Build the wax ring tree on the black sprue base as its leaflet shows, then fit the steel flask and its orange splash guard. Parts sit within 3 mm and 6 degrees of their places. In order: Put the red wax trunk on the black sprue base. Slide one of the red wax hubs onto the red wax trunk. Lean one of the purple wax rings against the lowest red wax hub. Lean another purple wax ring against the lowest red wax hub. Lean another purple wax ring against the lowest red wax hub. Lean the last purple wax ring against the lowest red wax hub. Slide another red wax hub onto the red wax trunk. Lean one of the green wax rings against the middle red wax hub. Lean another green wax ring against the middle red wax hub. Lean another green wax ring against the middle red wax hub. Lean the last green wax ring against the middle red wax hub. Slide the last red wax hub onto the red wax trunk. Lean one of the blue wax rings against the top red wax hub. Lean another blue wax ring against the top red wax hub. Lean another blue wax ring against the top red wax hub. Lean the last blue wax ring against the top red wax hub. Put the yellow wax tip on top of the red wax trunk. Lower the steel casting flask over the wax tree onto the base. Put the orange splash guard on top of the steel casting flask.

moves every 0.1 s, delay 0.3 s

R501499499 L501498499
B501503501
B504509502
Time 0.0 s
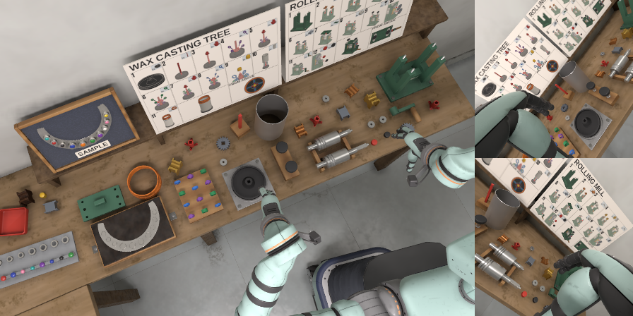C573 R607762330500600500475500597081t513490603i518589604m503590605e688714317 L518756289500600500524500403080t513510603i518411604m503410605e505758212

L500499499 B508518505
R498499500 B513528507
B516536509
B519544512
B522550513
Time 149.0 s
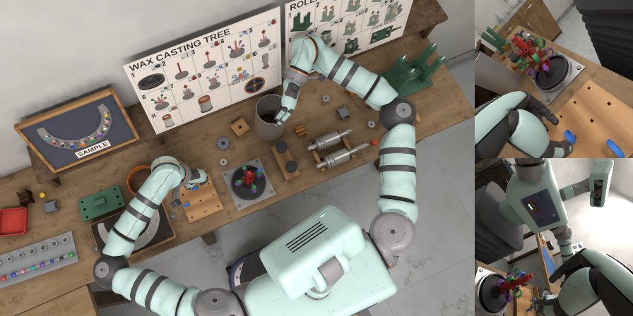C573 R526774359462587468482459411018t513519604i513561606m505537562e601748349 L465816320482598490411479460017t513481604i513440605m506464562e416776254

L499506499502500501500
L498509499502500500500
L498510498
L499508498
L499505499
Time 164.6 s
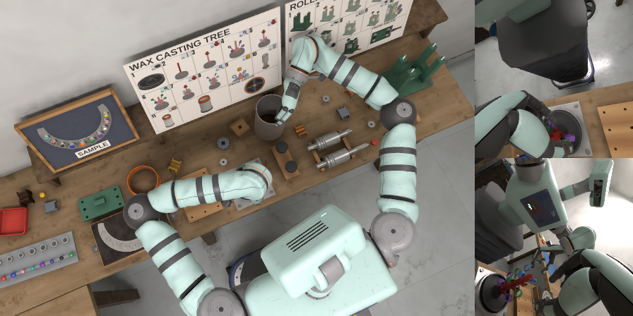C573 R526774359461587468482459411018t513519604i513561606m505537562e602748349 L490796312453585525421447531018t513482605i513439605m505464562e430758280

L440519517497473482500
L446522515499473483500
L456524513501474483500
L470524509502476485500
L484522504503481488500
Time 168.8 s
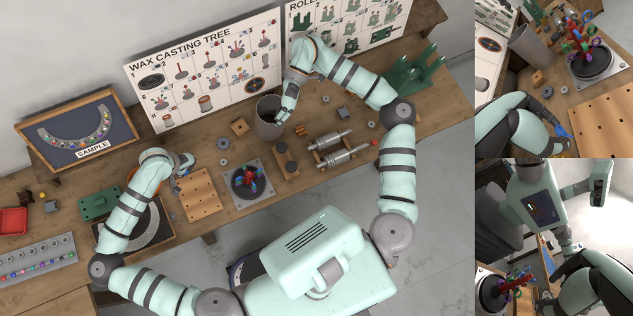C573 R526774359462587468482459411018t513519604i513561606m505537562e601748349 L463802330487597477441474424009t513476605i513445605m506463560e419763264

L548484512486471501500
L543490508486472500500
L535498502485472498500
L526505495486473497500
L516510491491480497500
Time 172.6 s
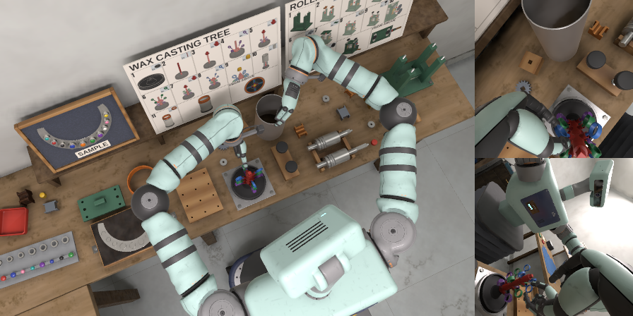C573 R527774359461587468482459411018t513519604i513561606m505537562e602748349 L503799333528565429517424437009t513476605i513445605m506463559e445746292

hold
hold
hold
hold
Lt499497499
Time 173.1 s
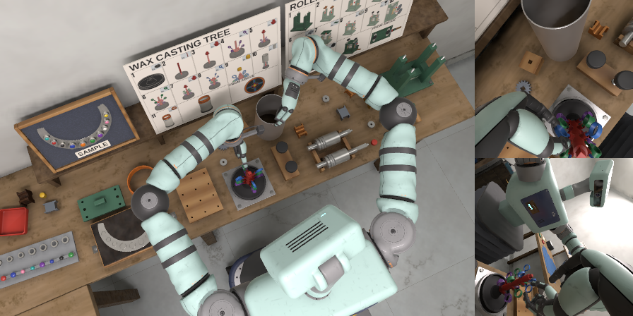C573 R527774359461587468482459411018t513519604i513561606m505537562e602748349 L503799333528565429517424437009t513476605i513445605m506463559e445746292

hold
hold
Lt500498499
Lt500499500i500501500
Lt500501500i500499500
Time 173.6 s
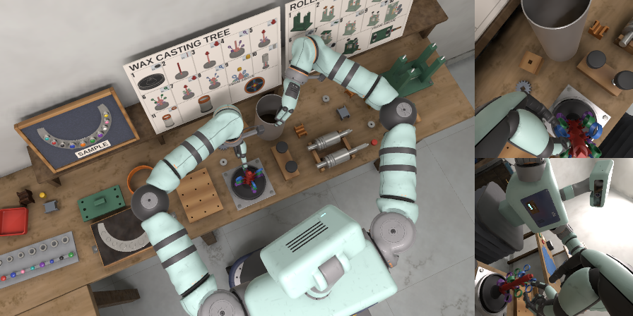C573 R527774359461587468482459411018t513519604i513561606m505537562e602748349 L503799333528565429517424437009t512476604i513445605m506463559e445746292

Li500498500
Lt500502500i500498500
Lt501503500i500497500
Lt501505500i500496500m500500501
Li500497500m500500502
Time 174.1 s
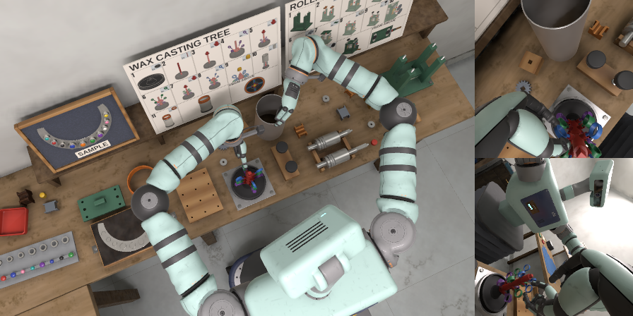C573 R527774359461587468482459411018t513519604i513561606m505537562e602748349 L503799333528565429517424437012t512477604i513443606m506463559e445746292

hold
Lm500500502
L499497500
L497491506
L495483512
L496473508
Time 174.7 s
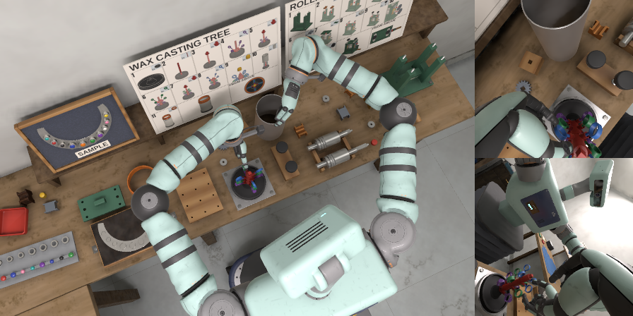C573 R527774359461587468482459411018t513519604i513561606m505537562e602748349 L503799333528565429517424437017t513482604i513440606m506464562e445746292

L499466501
L500468497
L500476496
L500487497
hold
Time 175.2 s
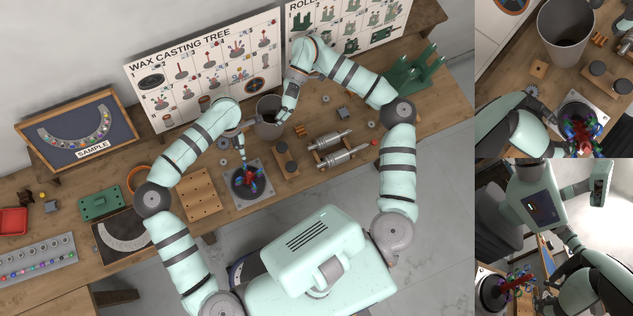C573 R527774359461587468482459411018t513519604i513561606m505537562e602748349 L501787337528565429517424437018t513482604i513439606m506464562e448738292

hold
hold
L500498498 B500501499
B499510491
B497523478
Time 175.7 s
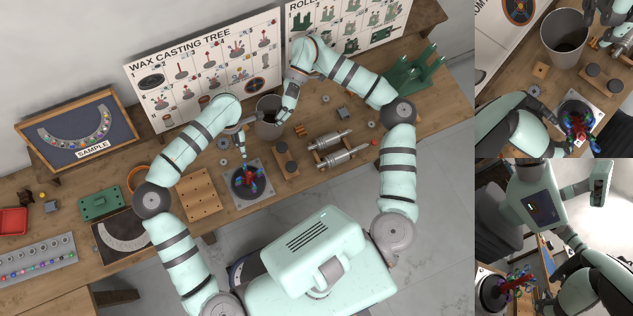C573 R527774359461587468482459411018t513519604i513561606m505537562e602748349 L501782336528565429517424437018t513482604i513439606m506464562e448736291

B495532469
B496530471
L498498497500500500500 B498518482
hold
hold
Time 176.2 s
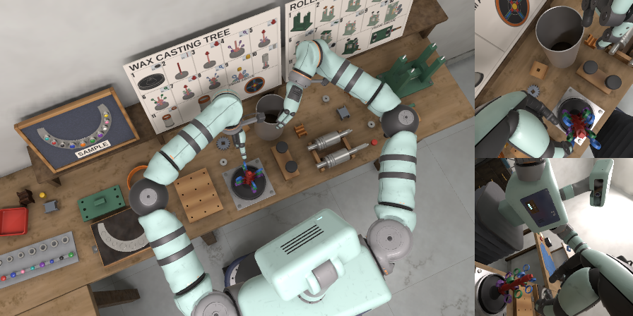C573 R526774355459587471475459412018t513519604i513561606m505537562e600748339 L500782333523565428512424436018t513482604i513439606m506464562e442736293

hold
hold
hold
L495498496
hold
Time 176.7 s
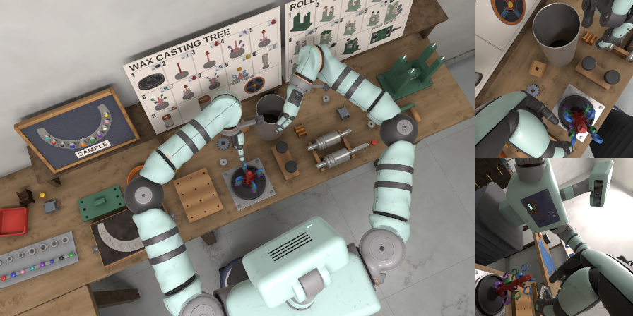C573 R528775355458586472474459413018t513519604i513561606m505537562e601748338 L501782334521565427512424436018t513482604i513439606m506464562e443736294

hold
hold
L489500497502499501500
L474501494503497501500
L459499491505495501500
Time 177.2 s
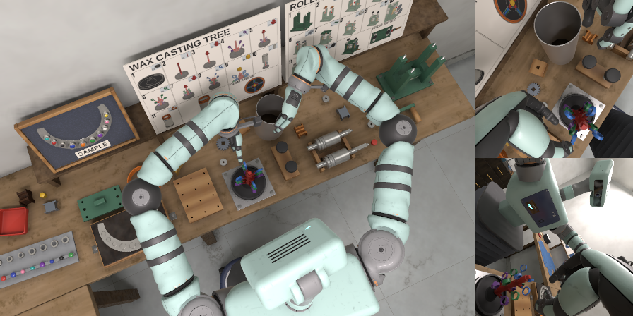C573 R526774354459587472474459413018t513519604i513561606m505537562e600748338 L499782333522565427511424436018t513482604i513439606m506464562e443736294

L448496489506494502500
L442490487507493503500
L440485485507493503500
L440484482506493503500
L440485480506493503500
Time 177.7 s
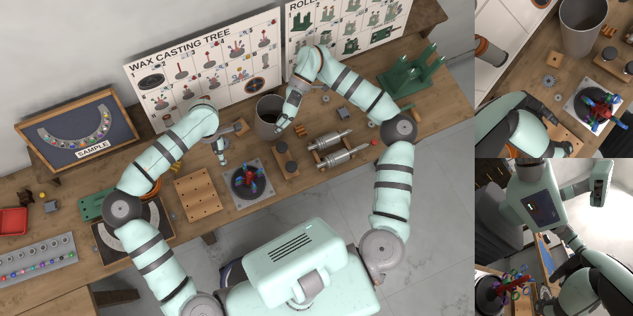C573 R526774354459587472474459413018t513519604i513561606m505537562e600748338 L477781329526573436521431430018t513482604i513439606m506464562e424735281

L439488479506494504500
L439491479505494504500
L439496479504494503500
L440500479504495503500
L440504479504495504500
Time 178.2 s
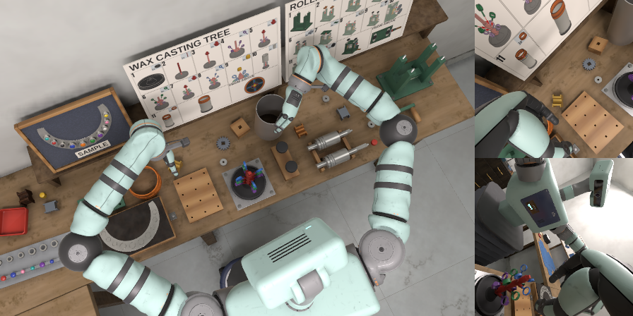C573 R526774354459587472474459413018t513519604i513561606m505537562e600748338 L447776320529581448532441426018t513482604i513439606m506464562e408732256

L440507479504495504500
L441511480504495504500
L442514481504495504500
L442517483505495504500
L443519485505495504500
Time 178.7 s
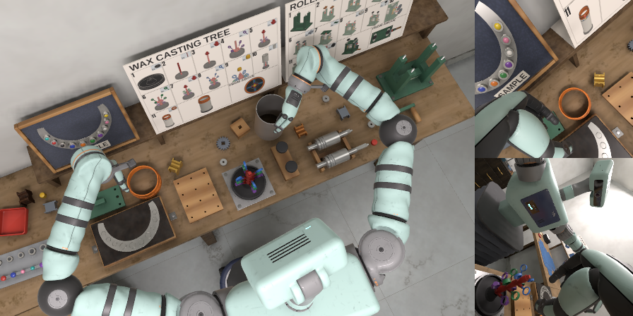C573 R526774353459587472474459413018t513519604i513561606m505537562e600748338 L414778310530586458543449425018t513482604i513439606m506464562e401736234

L443522487504495504500
L444524489504495505500
L445526492505494506500
L446528495506493506500
L448531500506493506500
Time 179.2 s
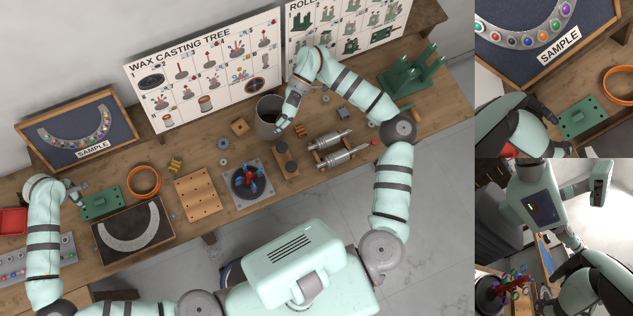C573 R526774353459587472474459413018t513519604i513561606m505537562e600748338 L381790302528591468553458426018t513482604i513439606m506464562e400739226

L450533506507492507500
L455534513507490509500
L462533519508489511500
L473529524508488512500
L484523525508488512500
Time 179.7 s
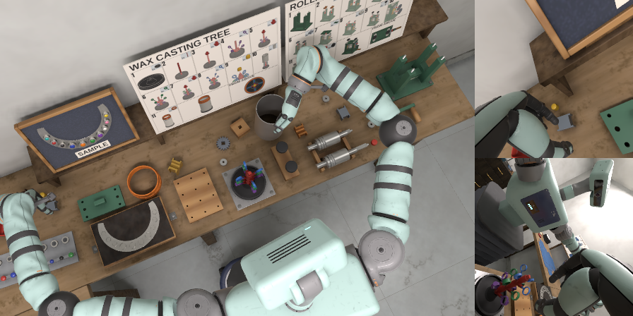C573 R526774353459587472474459413018t513519604i513561606m505537562e600748338 L351807302522596481567471431018t513482604i513439606m506464562e399750235

L493518520508488512500
L498514513507488512500
L502507508505493507500e502500505
L503501503502498503500
hold
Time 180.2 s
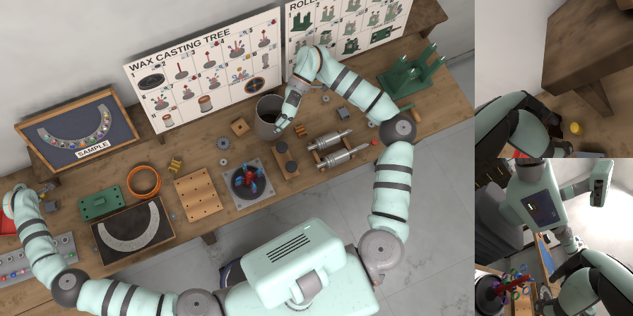C573 R526774354459587472474459413018t513519604i513561606m505537562e600748338 L339821313505600497584495446018t513482604i513439606m506464562e400758243

hold
hold
hold
L503497500
L504497500
hold
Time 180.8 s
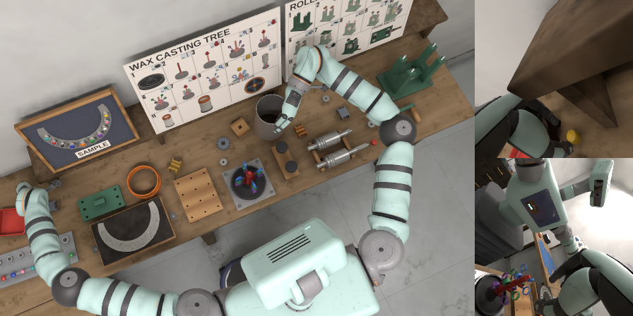C573 R526774354459587472474459413018t513519604i513561606m505537562e600748338 L339823315500600500586500449018t513482604i513439606m506464562e400757244

hold
L502498500
L503502500
L503506499
L503509499
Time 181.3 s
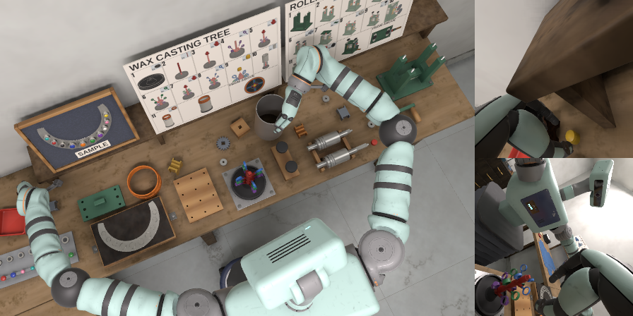C573 R526774353459587472474459413018t513519604i513561606m505537562e600748338 L339823315500600500586500449018t513482604i513439606m506464562e400757244

L502509499
L501507499
L501505499
L502502499
hold
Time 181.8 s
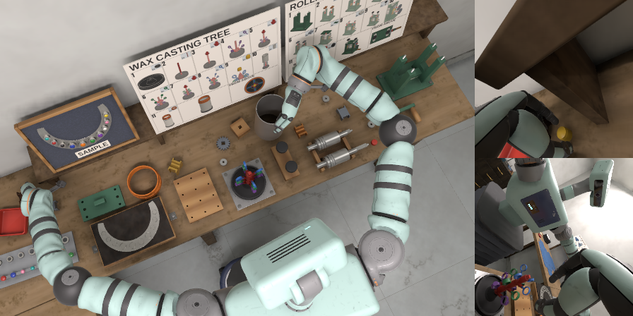C573 R526774354459587472474459413018t513519604i513561606m505537562e600748338 L340828315500600500586500449018t513482604i513439606m506464562e400759244

hold
Lt500497500i500504500
Lt500495500i500506500
Lt500495500i500506500
Lt500495500i500506500
Lt500496500i500506500
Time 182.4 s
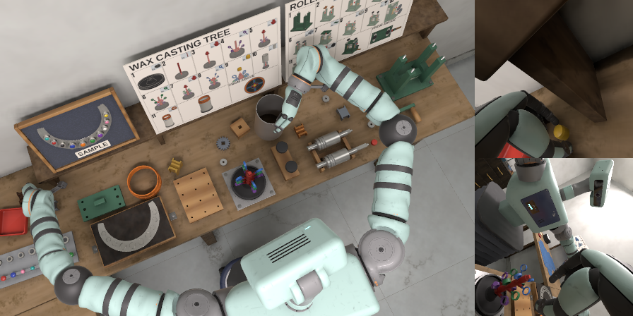C573 R526774353459587472474459413018t513519604i513561606m505537562e600748338 L340829315500600500586500449012t513479604i513444606m506464562e400760245

Lt500496500i501506500
Lt500499500i501504499
Lt500495498i501506497m500500498
L501496499500501500500i501506498m500500497
L501487498500503500500t501492498i501506498
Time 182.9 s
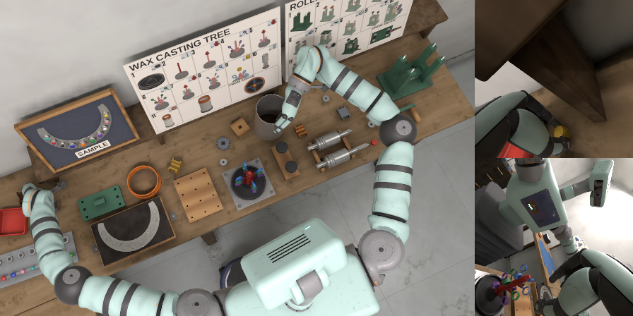C573 R526774353459587472474459413018t513519604i513561606m505537562e600748338 L340829315500600500586500449007t513476605i513448606m506463562e400760245

L501476495499507501500m500500497
L502464487497513503500
L505455479496518504500
L519454473496523504500i501507499m500500498
L537458473496526505500
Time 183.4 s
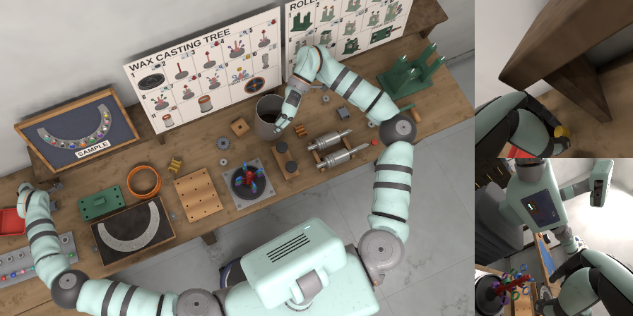C573 R526774354459587472474459413018t513519604i513561606m505537562e600748338 L340820312498600498580501440006t513475604i513449605m506463558e399755239

L552468480496525505500
L561478488496523505500
L566484495496522505500
L567488498497521504500
L567490500498520504500
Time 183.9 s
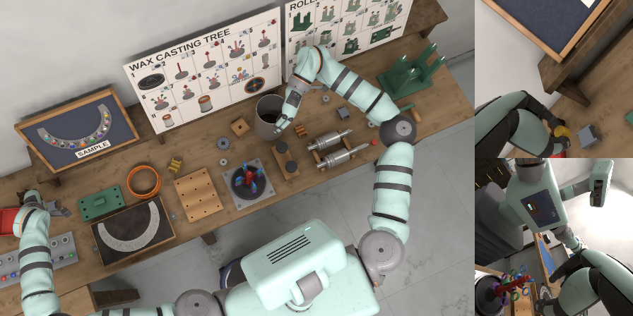C573 R526774353459587472474459413018t513519604i513561606m505537562e600748338 L364800301483598494542502409006t513475604i514449606m506463556e401739216

L567491502499520504500
L567491504499520504500
L567491505499520505500
L567490506500521505500
L566489506501522505500
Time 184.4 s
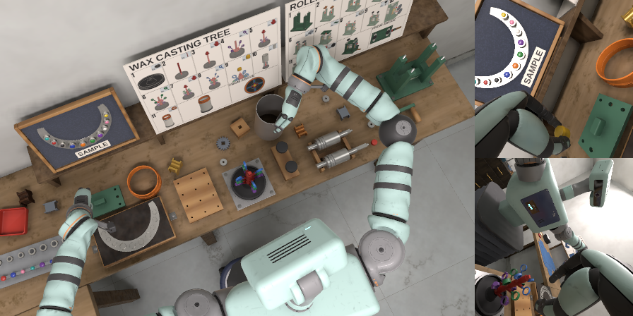C573 R526774353459587472474459413018t513519604i513561606m505537562e600748338 L395796302472596499509502400006t513475604i514449606m506463556e404734208

L566488506501522505500
L563488506501521505500
L548490505502517503500e495505522
L532492504502512502500
L525493502501510502500
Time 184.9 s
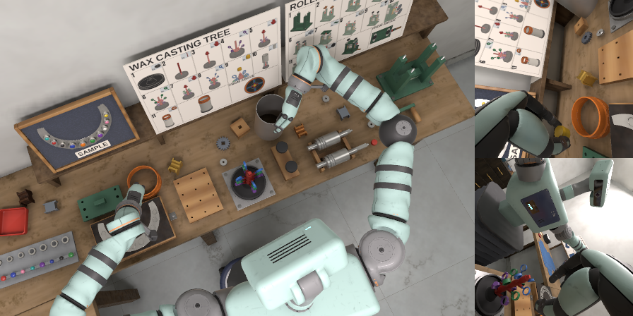C573 R526774353459587472474459413018t513519604i513561606m505537562e600748338 L433790307464592514467502406006t513475604i514449606m506463556e402736216

L524493502501509501500
L524493503501509502500e496511519
L525493503501510502500e493531523
Re497501501 L526493502502511502500t502494499m500500499e491553527
L526492502502512502500e496574536
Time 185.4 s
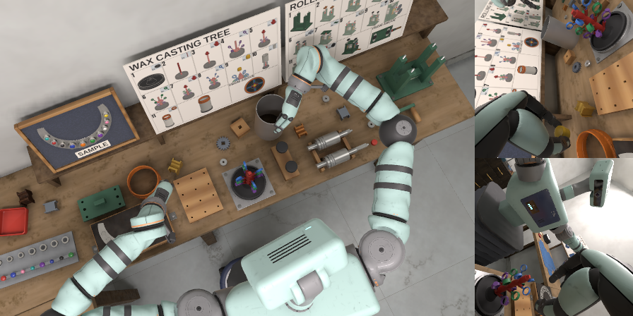C573 R526774353459587472474459413018t513519604i513561606m505537562e600748338 L445787309463590522451502413006t513475604i514449606m506463556e400738224

L526490502502512502500e509594550
L526491502502511503500e533609565
L526491503503511503500e562607573
L527489504503512503500e567574562
L527488503504513504500e543527541
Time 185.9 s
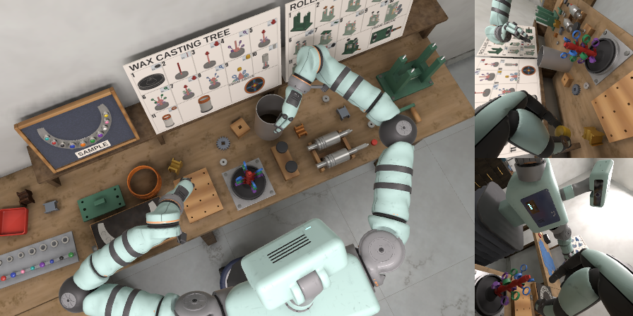C573 R526774353459587472474459413018t513519604i513561606m505537562e600748338 L459783311466588533433502426007t514475605i514449606m506463555e404781247

L527488501504513504500e521502526
L529488501504514503500e517497523
L538483503505521503500e526498529
L547478505507528504500e536499535
L549476505509531503500e543502533
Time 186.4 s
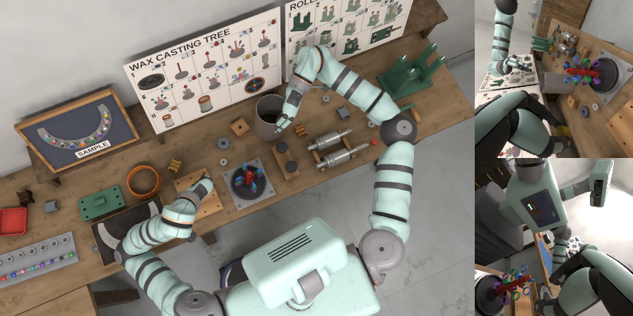C573 R526774353459587472474459413018t513519604i513561606m505537562e600748338 L473777313472584547417503444007t514475605i514449606m506463555e425798269

L547477504509532501500e546505527
L543478502509532500500e547505522
L540478501509532499500e541502517
L537480501509531498500e529498512
L535482501509530497500e518495509
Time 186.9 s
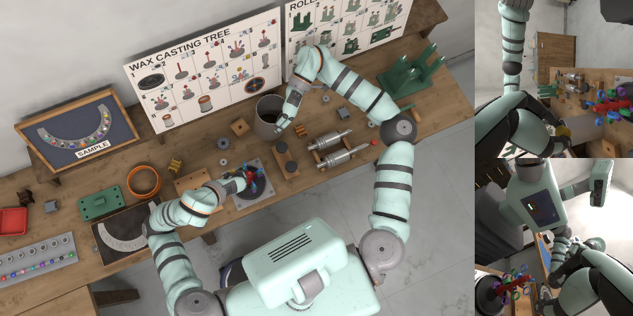C573 R527774354459587472474459413018t513519604i513561606m505537562e600748338 L500766317502574567400503499007t514475605i514449606m506463555e446797286

L530485501508527497500e512495507
L522489501506521497500e508496505
L512493499504512497500e504499502
hold
Lt499494498i500507497
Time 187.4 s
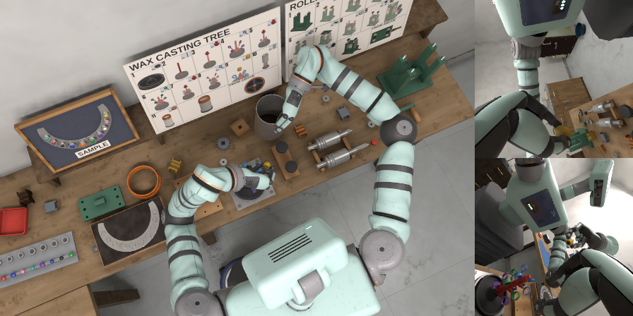C573 R527774354459587472474459413018t513519604i513561606m505537562e600748338 L519757318542563565414503552007t514475605i514449606m506463555e456793292

hold
L499499499
hold
L498499499
L497500498
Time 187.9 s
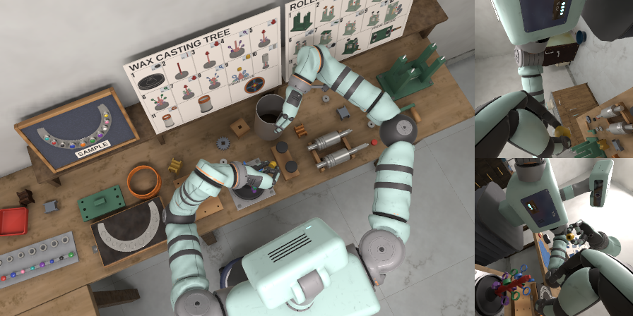C573 R527774354459587472474459413018t513519604i513561606m505537562e600748338 L520756318543562565415504553007t514476604i513450605m506463555e456793292

hold
hold
hold
L497506501494496504500e484493499
L493514503487491507500e473487498
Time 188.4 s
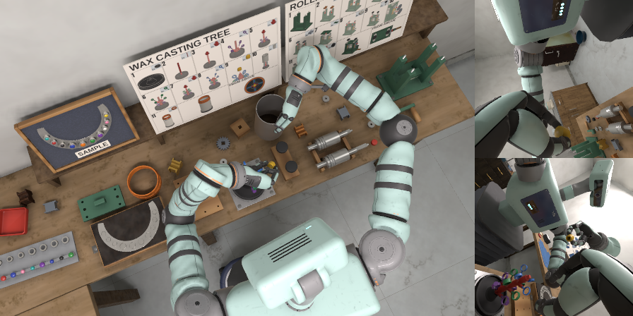C573 R527774354459587472474459413018t513519604i513561606m505537562e600748338 L519757318543562565415504553007t513476604i513450605m506463555e456794291

L489520505482488509500e475487497
L487524506478487509500
L486526507477486509500
L487527508476485508500
L488527507476485506500
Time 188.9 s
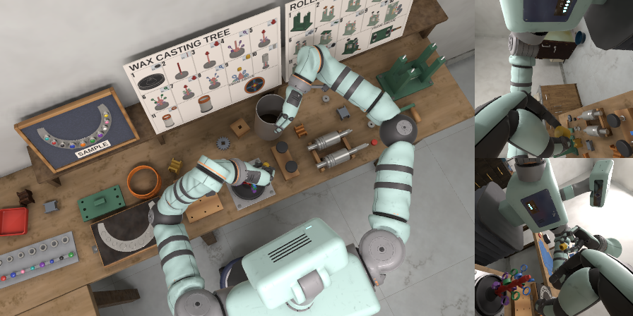C573 R526774354459587472474459413018t513519604i513561606m505537562e600748338 L514767320524582552407504537007t513476604i513450605m506463555e445788290

L489526506476485505500e492499497
L492526506475486503500
L494525505477487502500
L497521502485491501500
L499515500493495500500
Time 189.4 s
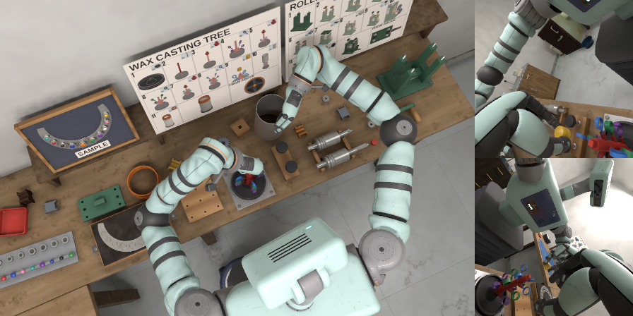C573 R526774354459587472474459413018t513519604i513561606m505537562e600748338 L508783323505599512400504507007t513476604i513450605m506463555e438786288

L500508499
hold
hold
hold
hold
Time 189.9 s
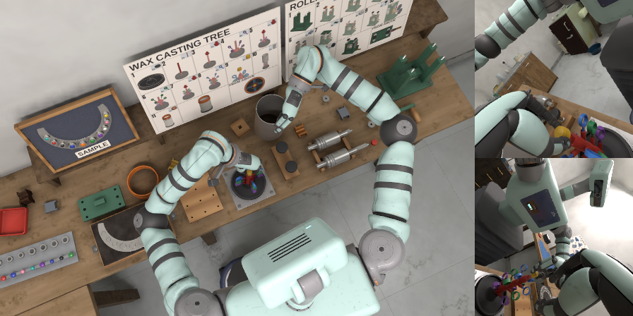C573 R527774354459587472474459413018t513519604i513561606m505537562e600748338 L507791324504600498400504497007t513476604i513450605m506463555e438788287

hold
L500498498
hold
L500498498
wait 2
L500500499504500501500
L500502499507500502500
L500504499505500502500
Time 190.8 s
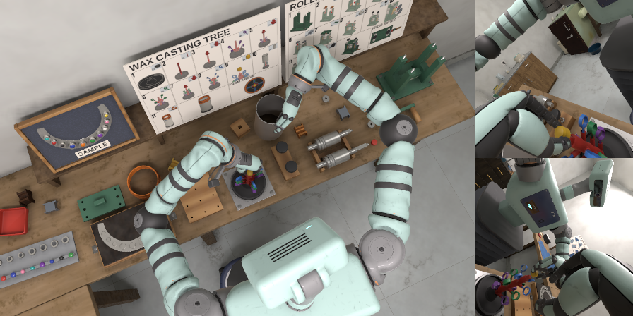C573 R527774354459587472474459413018t513519604i513561606m505537562e600748338 L507790324504600498400504498007t513476604i513450605m506463555e437788287

L499505499
L499505499
L500505500
L500504500499501500500
L500502499
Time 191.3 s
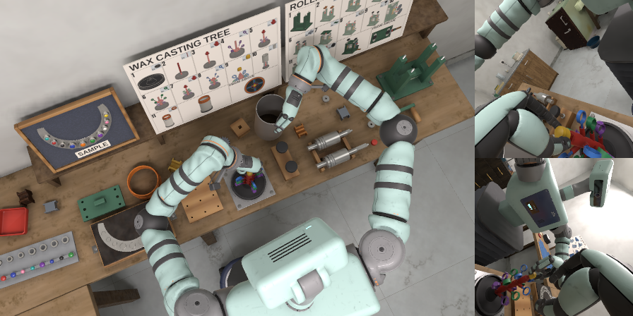C573 R527774354459587472474459413018t513519604i513561606m505537562e600748338 L507793324502600504400502498007t513476604i513450605m506463555e437790285

L500500499500501500500
hold
hold
Lt500496499i501503499
Lt500499500i500501500
